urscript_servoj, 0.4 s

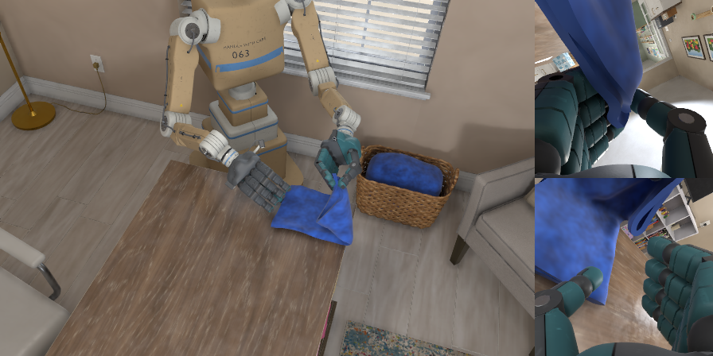R joints 34 29 91 52 -53 15, 773 -232 888, 81 45 -38, 55 -34 76, 54, tips 0 -41 181, 43 38 184, 14 38 184, -14 38 184, -43 38 184. L joints 63 1 54 -132 32 26, 884 -78 987, 78 -62 -12, 59 67 45, 1, tips 0 17 181, 43 -10 184, 14 -10 184, -14 -10 184, -43 -10 184. Torso joints 366. Camera 1728 -751 2145, -61 31 -73, 45 89 0
servoj([0.5982, 0.5125, 1.5828, 0.9147, -0.9303, 0.2588]) # right
rq_move(168) # right
set_thumb([0.000, -0.041, 0.181]) # right
set_index([0.043, 0.038, 0.184]) # right
set_middle([0.014, 0.038, 0.184]) # right
set_ring([-0.014, 0.038, 0.184]) # right
set_little([-0.043, 0.038, 0.184]) # right
servoj([1.1051, 0.0188, 0.9435, -2.2973, 0.5657, 0.4547]) # left
rq_move(254) # left
set_thumb([0.000, 0.017, 0.181]) # left
set_index([0.043, -0.010, 0.184]) # left
set_middle([0.014, -0.010, 0.184]) # left
set_ring([-0.014, -0.010, 0.184]) # left
set_little([-0.043, -0.010, 0.184]) # left
set_torso([0.366])

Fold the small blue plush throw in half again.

servoj([0.6097, 0.5357, 1.5340, 0.9830, -0.8978, 0.3462]) # right
set_index([0.043, 0.038, 0.183]) # right
set_middle([0.014, 0.038, 0.183]) # right
set_ring([-0.014, 0.038, 0.183]) # right
set_little([-0.043, 0.038, 0.183]) # right
servoj([1.1131, 0.0488, 0.9636, -2.2381, 0.6908, 0.3330]) # left
rq_move(255) # left
set_thumb([0.000, 0.004, 0.176]) # left
set_index([0.043, -0.003, 0.181]) # left
set_middle([0.014, -0.003, 0.181]) # left
set_ring([-0.014, -0.003, 0.181]) # left
set_little([-0.043, -0.003, 0.181]) # left
